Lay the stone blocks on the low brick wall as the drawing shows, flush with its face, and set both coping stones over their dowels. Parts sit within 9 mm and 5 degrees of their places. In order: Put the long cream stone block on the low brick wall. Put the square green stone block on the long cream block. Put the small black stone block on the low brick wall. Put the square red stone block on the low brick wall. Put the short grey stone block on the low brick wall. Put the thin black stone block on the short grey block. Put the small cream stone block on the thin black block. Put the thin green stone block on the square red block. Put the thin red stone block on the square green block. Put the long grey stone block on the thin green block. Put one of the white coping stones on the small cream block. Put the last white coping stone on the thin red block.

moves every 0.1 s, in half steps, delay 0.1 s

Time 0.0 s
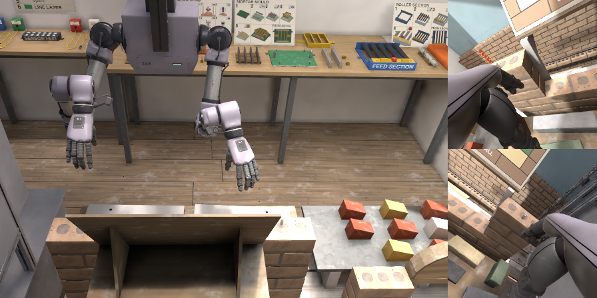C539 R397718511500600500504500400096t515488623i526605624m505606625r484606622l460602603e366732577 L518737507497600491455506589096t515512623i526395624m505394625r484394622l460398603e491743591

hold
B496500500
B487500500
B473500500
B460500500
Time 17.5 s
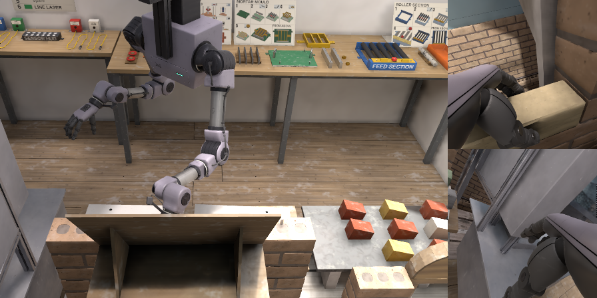C539 R353776613479594473443466425096t515488623i526605624m505606625r484606622l460602603e432759698 L447782457457590491494507600052t515491625i523423625m505423625r487423622l465422609e500754560

L500454511499508496500t500499500i500499500m500498500l500498500
L496446524496516492500t500501500i500497500m500497500r500497500l499497500
L490452539493524489500t500504500i501494500m500494500r499494500l499494500
L485464552491530488500t500505500i501492500m500491500r499491500l498492500
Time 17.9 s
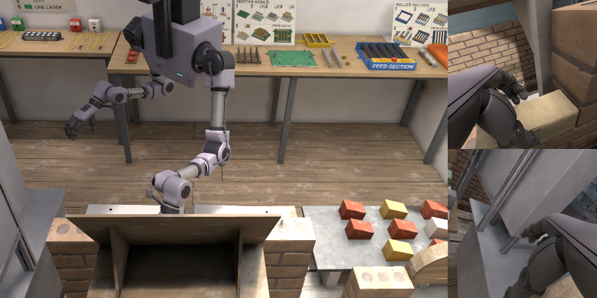C539 R352776612479594473443466425096t515488623i526605624m505606625r484606622l460602603e432759698 L447773459459591492500508600055t515491625i523421626m505420626r486420622l465420609e501753559

L485476554490532486500t500506500i501490500m500490500r499490500l499494500
L483488553490534486500t500507500i501490500m500490500r499490500l499495499
L479494552488536485500t500508500i501490500m500490500r499491500l498493497
L477502553490534486500m500494500
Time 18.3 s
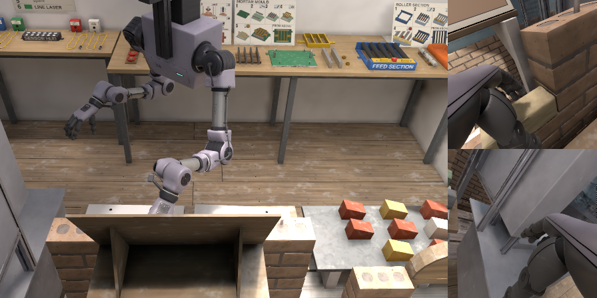C539 R352776612479594473443466425096t515488623i526605624m505606625r484606622l460602603e432759698 L444767470466594493523515596073t515498625i524410626m505409626r485409622l463411609e504756563

L473504552490534486500l499497499
L468508552491534484500
L465510549489534483500
L460512547490534486500t500499500l500499500
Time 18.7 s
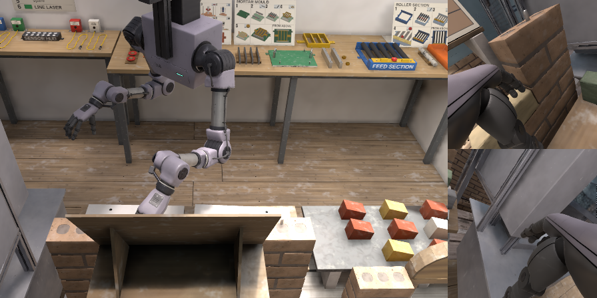C539 R352776612479594473443466425096t515488623i526605624m505606625r484606622l460602603e432759698 L440768480475597493547518586085t515504625i525404626m505404626r485403622l462406607e501758569

L452514544490534486500
L443518539490534486500
L437520535488534485500
L429522525488534485500
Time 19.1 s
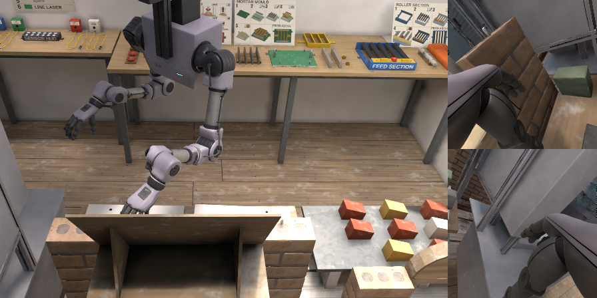C539 R353776612479594473443466425096t515488623i526605624m505606625r484606622l460602603e432759698 L431771490484598490568518571084t515503625i525404626m505404626r485403622l462405607e491760575

L424524517488534485500
L421526508490534486500
L421526501488534485500
L422526493488534485500
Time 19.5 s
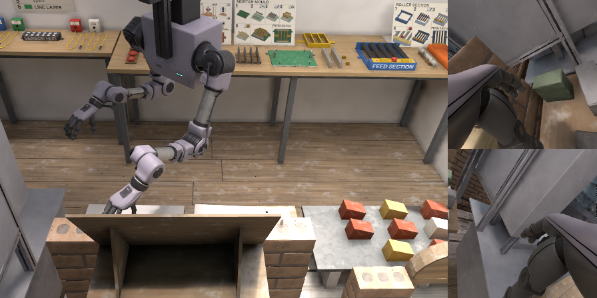C539 R352776612479594473443466425096t515488623i526605624m505606625r484606622l460602603e432759698 L416776494491599486585515551084t515503625i525404626m505404626r485403622l462405607e477758578

L423526489488534485500
L423526483488534485500
L422528480488534485500
L423532477488532485500
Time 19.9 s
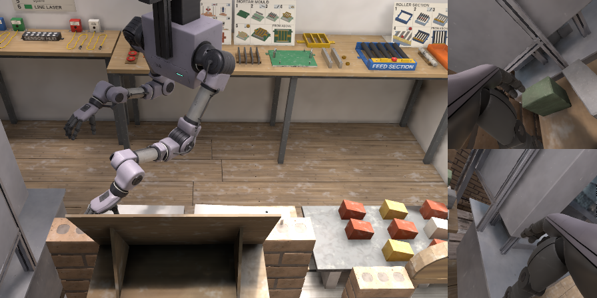C539 R352776612479594473443466425096t515488623i526605624m505606625r484606622l460602603e432759698 L400782491498598479596508527084t515503625i525404626m505404626r485403622l462405607e464751574

L423534477490530488500
L435532481493524491500
L450528484494516494500
L474518491
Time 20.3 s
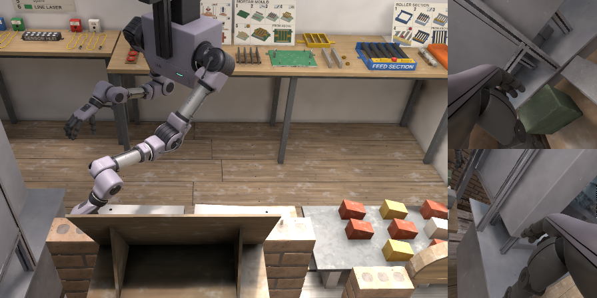C539 R352776612479594473443466425096t515488623i526605624m505606625r484606622l460602603e432759698 L385789487501596473600500506084t515503625i525404626m505404626r485403622l462405607e453740565

hold
hold
hold
L500500500
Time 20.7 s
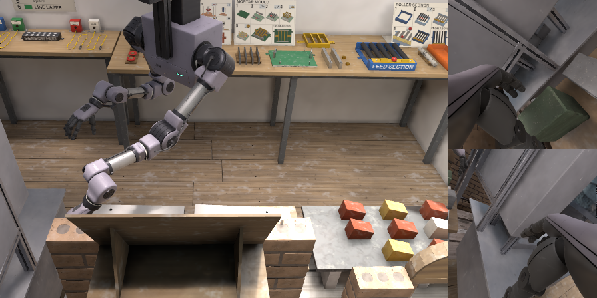C539 R352776612479594473443466425096t515488623i526605624m505606625r484606622l460602603e432759698 L381791486502596471600499503084t515503625i525404626m505404626r485403622l462405607e451736563

hold
L501502503
L501504504
hold
hold
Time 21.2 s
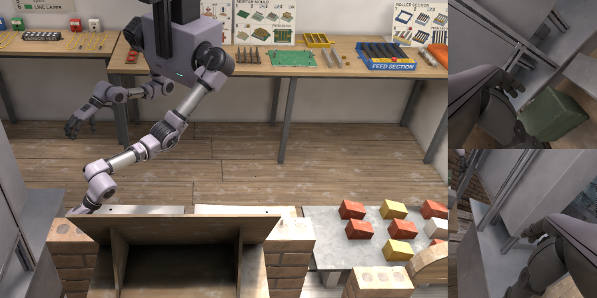C539 R352776612479594473443466425096t515488623i526605624m505606625r484606622l460602603e432759698 L382791486502596471600499503084t515503625i525404626m505404626r485403622l462405607e451737563

hold
L500522500t500498500i500502500m500502500r500502500l501502501
L500544500499500502500t500495500i500505500m500506500r500505500l501505502
L500558500t500492500i499508500m500509500r501508500l502508502
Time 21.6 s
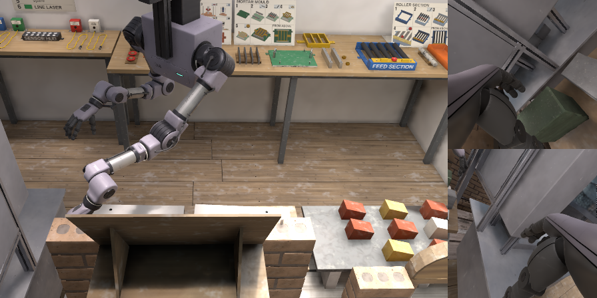C539 R352776612479594473443466425096t515488623i526605624m505606625r484606622l460602603e432759698 L381793486502596471600499503083t515502625i525404626m505404626r485403622l462405607e451737563

L501554498t500490500i499510500m500511500r501510500l502510502
L499540497t500490500i499511500m500511500r501511500l502510501
L501524498t500490500i499510500m500511500r501511500l502509500
L500512500t500490500i499510500m500511500r501511500l502510500
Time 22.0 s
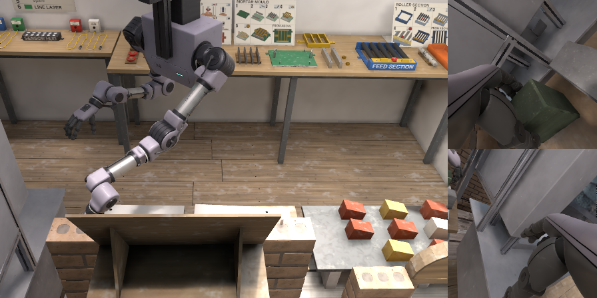C539 R352776612479594473443466425096t515488623i526605624m505606625r484606622l460602603e432759698 L381803486501596471600500504061t515492625i524415626m505416626r486415622l464417610e450735561

Lt500490500i499511500r501511500l502510500
Lt501495499i500502499m500501499r500501499l500499500
Lt502479497i500506498m500503498r500503499l500499500
Lt503465492i499512497m500506497r500504499l499500500
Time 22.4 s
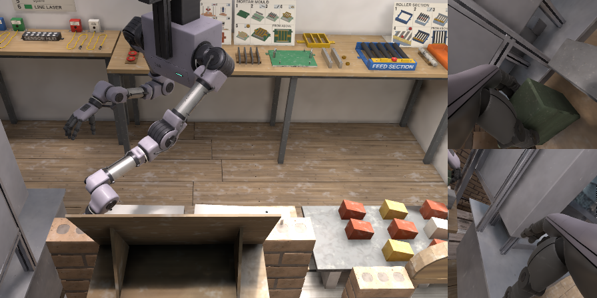C539 R352776612479594473443466425096t515488623i526605624m505606625r484606622l460602603e432759698 L381804486501596470600500503052t515490625i523423626m505422626r487423622l466424610e450734560

Lt503464491i499516497m500509498r500504499l500501500
Lt503463490i498520496m500513497l500502500
L502498501r500505499l500502500
L508484501502496501500l500503500
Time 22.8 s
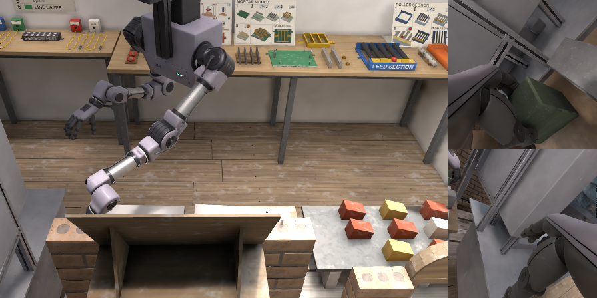C539 R352776612479594473443466425096t515488623i526605624m505606625r484606622l460602603e432759698 L381805486501596470600500503050t515486624i523421625m505421625r486421622l465421609e450734560

L516466502500490500500l500503500
L535442502499480502500
L547422500497470501500
L559412500498464499500l500503500
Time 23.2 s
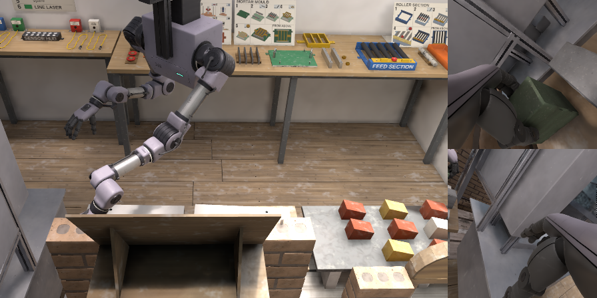C539 R353776613479594473443466425096t515488623i526605624m505606625r484606622l460602603e432759698 L387799487504596472599500513050t516486624i523421625m505421625r486421622l466422609e453740565

L565418502500462500500
L565426502499460502500
L567432503500460500500
L565432502498462499500
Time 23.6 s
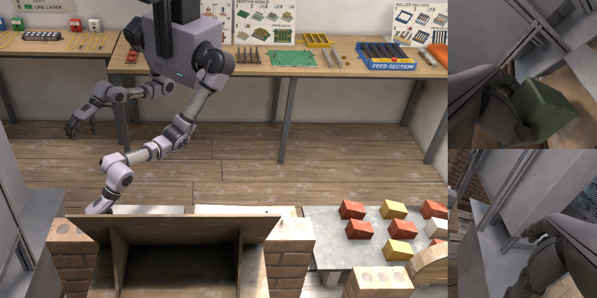C539 R353776613479594473443466425096t515488623i526605624m505606625r484606622l460602603e432759698 L401785488511596473592500539050t516486625i523422625m505422625r486422622l466423609e459749575

L567430503498460499500t500463490l500503500
L568432501498460499500
L568432501500462500500
L567430497500462500500
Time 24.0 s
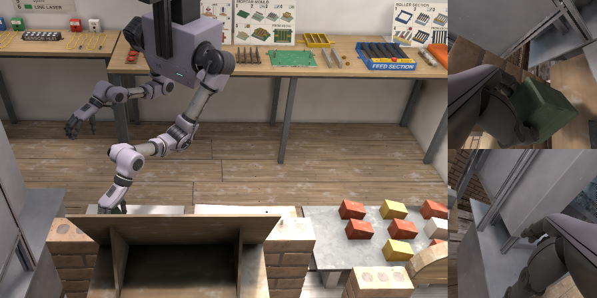C539 R353776613479594473443466425096t515488623i526605624m505606625r484606622l460602603e432759698 L415774490518596477578500562050t516487625i523422625m505422625r486422621l466423609e462753580

L565430491500460500500
L562432486499460497500
L561434479499460497500
L556440469498462499500
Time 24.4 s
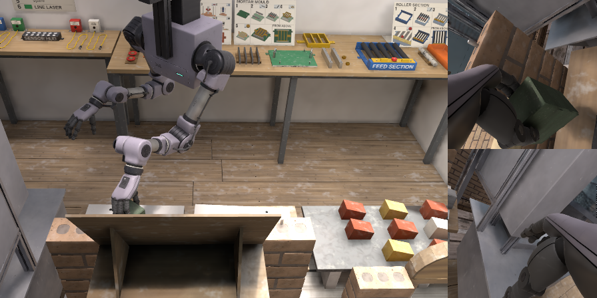C539 R352776613479594473443466425096t515488623i526605624m505606625r484606622l460602603e432759698 L429763489524596483559500581050t516487625i523422625m505422625r486422621l466423609e464753579

L551444459498462499500
L546450449498460499500t499463490l499503500
L539458440500462500500
L531468431500462500500
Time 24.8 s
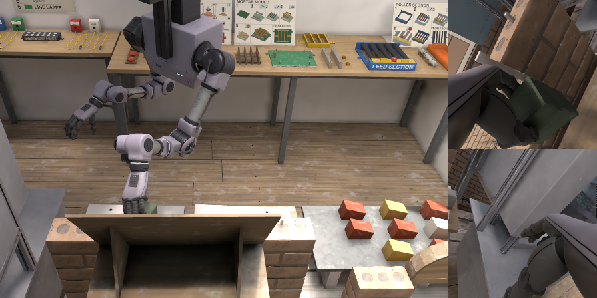C539 R353776613479594473443466425096t515488623i526605624m505606625r484606622l460602603e432759698 L440754481527596490534500594050t516487625i523422625m505422625r486422621l466423609e466751570

L523474423498462499500l499503500
L510486419498464499500l499503500
L496496418498466499500l499503500
L483506430498472499500l499503500
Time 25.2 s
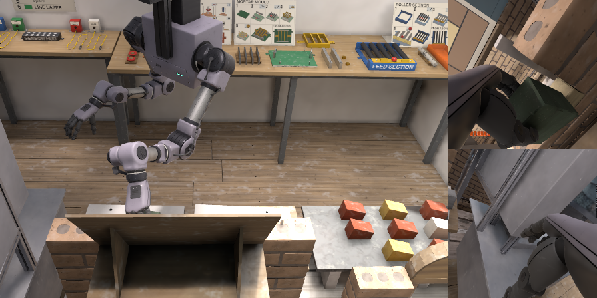C539 R353776613479594473443466425096t515488623i526605624m505606625r484606622l460602603e432759698 L444752466529596498508499600050t515487625i523422625m505422625r486422621l466423609e466743556

L475508451498480499500l499504500
L480504474l499504500
Ll499504500
Ll499504501
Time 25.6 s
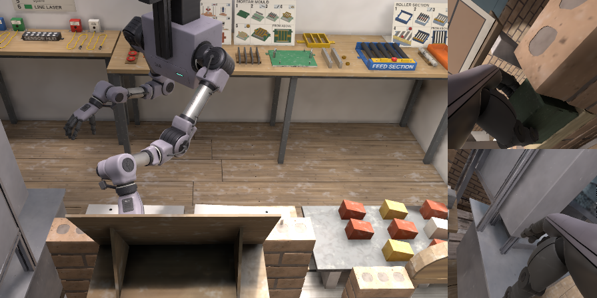C539 R352776613479594473443466425096t515488623i526605624m505606625r484606622l460602603e432759698 L440755458529596501496500600050t515487625i523422625m505422625r486422621l466423609e462734549

Ll499503501
Ll499503500
Li499519497l498502500
L498490495i499519497l498502500
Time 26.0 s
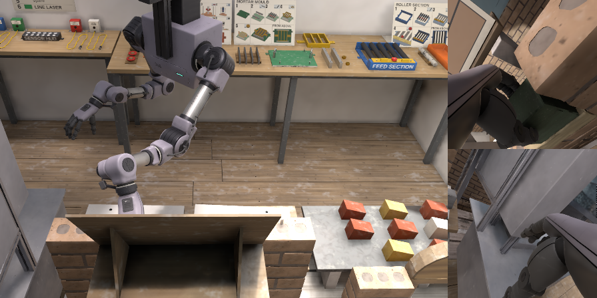C539 R352776613479594473443466425096t515488623i526605624m505606625r484606622l460602603e432759698 L440755458529596501497500600050t515487625i523422625m505422625r486422622l466423609e462734549

Li499519496l499503500
L498488495i499519496l499503500
Li499519496m500512497l499503500
L498490495i499519496l499503500
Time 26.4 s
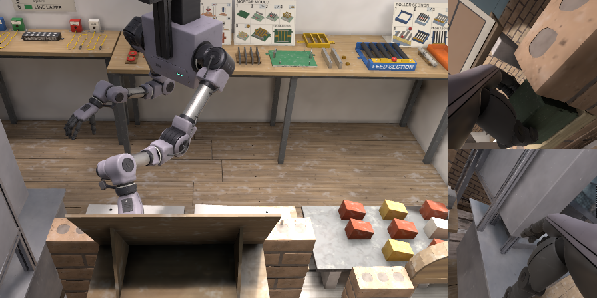C539 R352776613479594473443466425096t515488623i526605624m505606625r484606622l460602603e432759698 L440754457529596501497500600050t515487625i523422626m505422625r486421622l466423609e462733549

Li499519496l498503500
L497492497i499519496l498503500
L491498497i499519496l498503500
L489502496i499519496l498504500
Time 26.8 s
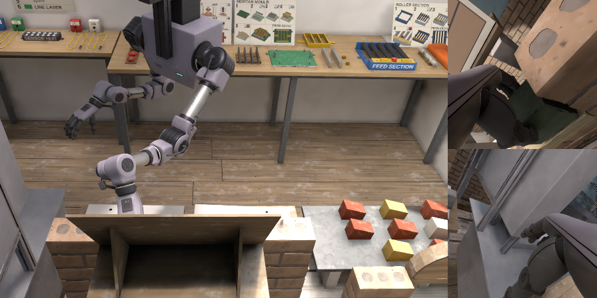C539 R352776613479594473443466425096t515488623i526605624m505606625r484606622l460602603e432759698 L440754457529596501497500600050t515487625i523422626m505422625r486421622l466423609e462733549

L491506497i499519496l498504500
L495502496i499519496l498504500
Li499519496l498504500
Li499519496l498504500
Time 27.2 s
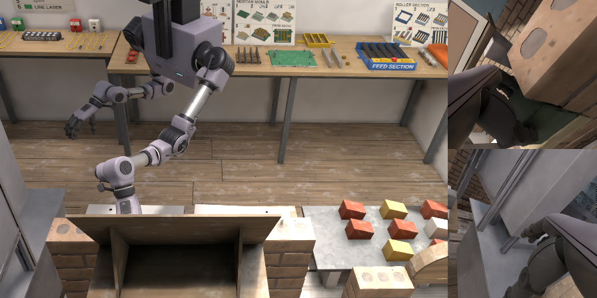C539 R352776613479594473443466425096t515488623i526605624m505606625r484606622l460602603e432759698 L439757457529596501497500600050t515487625i523422626m505422625r486421622l466423609e461733549

Li499519496l498504501
Li499519496l498504501
Li499519496l498504500
Li499519496l498502500
Li499519496l497502500
L501492498i499519496l498503500
Li499519496l498503500
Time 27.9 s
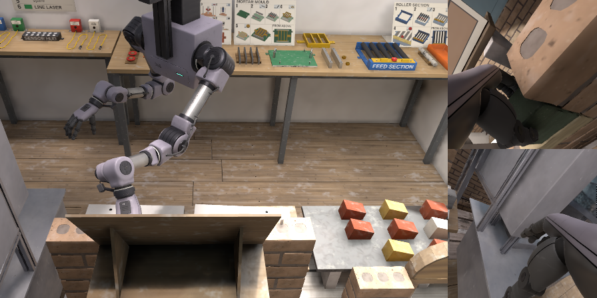C539 R352776613479594473443466425096t515488623i526605624m505606625r484606622l460602603e432759698 L439757457529596501497500600050t515487625i523422626m505422625r486421622l466422609e461733549

Li499519496l498503500
Li499519496l498503500
L499498497t500470493i499515497m500510498r500503500l498503500
L499496497t500488499i500506500m500504500r500501500l499501500
Lt500501500i500499500m500499500r500499500l500499500
L500494500
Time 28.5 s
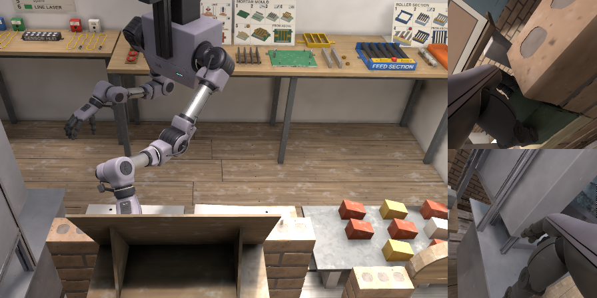C539 R352776613479594473443466425096t515488623i526605624m505606625r484606622l460602603e432759698 L439757457529596501497500600051t515487625i523422626m505421626r486421622l466423609e461733549

L500492500i500499500r500499500
L501478503t500499500i500499500m500499500r500499500l500498500
L502456505t500501500i500497500m500497500r500497500l499497500
L507434515501502504500t500506500i501494500m500494500r499494500l499493500
